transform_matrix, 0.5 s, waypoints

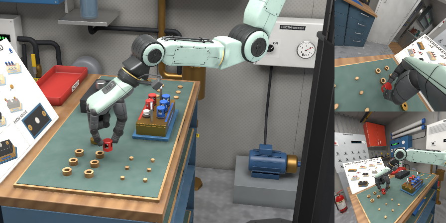R 672 260 83, 2 0 -100, 96 26 2, 10, tips 19 35 148, 21 75 150, 8 52 81, -13 48 73. Base. Camera 672 1443 720, -12 -90 -43, -99 13 1
matrix: -0.265 0.964 0.023 0.672 0.964 0.265 0.005 0.260 -0.002 0.024 -1.000 0.083; gripper: 0.010; thumb: 0.019 0.035 0.148; index: 0.021 0.075 0.150; middle: 0.008 0.052 0.081; ring: -0.013 0.048 0.073
base: 0.000 0.000 0.000

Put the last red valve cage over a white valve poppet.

matrix: -0.342 0.940 0.013 0.631 0.940 0.342 0.002 0.163 -0.003 0.013 -1.000 0.112; gripper: 0.000; thumb: 0.020 0.043 0.147; index: 0.022 0.067 0.148; middle: 0.008 0.053 0.077; ring: -0.013 0.050 0.068
